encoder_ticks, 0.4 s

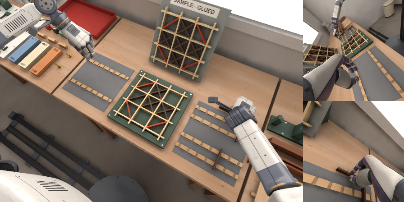R joints 95 48 -116 87 53 -45 70, 677 -301 17, 7 0 -100, 99 -15 7, 0, tips 15 39 125, 16 55 126, 6 44 69, -10 40 61, -20 38 55. L joints 91 62 -87 76 125 -84 -75, 550 349 138, 0 0 -100, -2 100 0, 17, tips 15 -31 124, 24 -62 125, 6 -62 125, -10 -40 66, -21 -39 59. Torso joints 651. Camera 262 -196 740, 36 27 -89, 52 -85 -5
3131,2596,728,3043,2656,1541,2847,0,15,39,125,16,55,126,6,44,69,-10,40,61,-20,38,55,3079,2749,1060,2913,3474,1095,1190,17,15,-31,124,24,-62,125,6,-62,125,-10,-40,66,-21,-39,59,651

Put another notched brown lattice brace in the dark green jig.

3156,2605,738,3060,2680,1516,2826,0,17,50,120,18,43,121,6,44,69,-10,40,62,-20,38,55,3079,2749,1060,2914,3474,1095,1190,16,15,-31,124,24,-63,125,6,-62,125,-10,-40,66,-21,-39,59,651
